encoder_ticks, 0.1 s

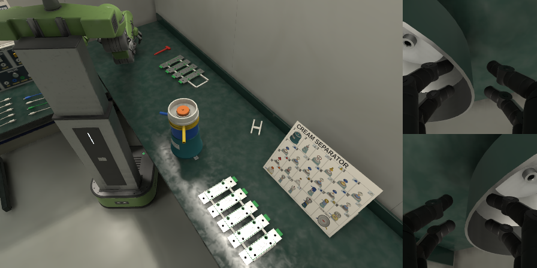R joints -9 34 25 45 148 94 71, 743 -107 880, 42 0 -91, 0 100 0, 40, tips 19 -28 147, 18 28 147, -18 27 147, -18 -28 147. L joints -9 31 35 34 150 90 73, 743 107 879, 42 0 -91, 0 100 0, 40, tips 19 28 147, 18 -28 147, -18 -28 147, -18 27 147. Torso joints 685. Base. Camera -1053 -612 1919, 64 1 -77, -1 -100 -2
1943,2430,2335,2557,3731,3118,2854,40,19,-28,147,18,28,147,-18,27,147,-18,-28,147,1943,2400,2445,2439,3750,3070,2877,40,19,28,147,18,-28,147,-18,-28,147,-18,27,147,685,0,0,2048

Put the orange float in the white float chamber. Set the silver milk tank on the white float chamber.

1944,2433,2335,2555,3731,3120,2852,40,19,-28,147,18,28,147,-18,28,147,-18,-28,147,1943,2400,2448,2440,3748,3076,2874,40,19,28,147,18,-28,147,-18,-28,147,-18,28,147,685,0,0,2048
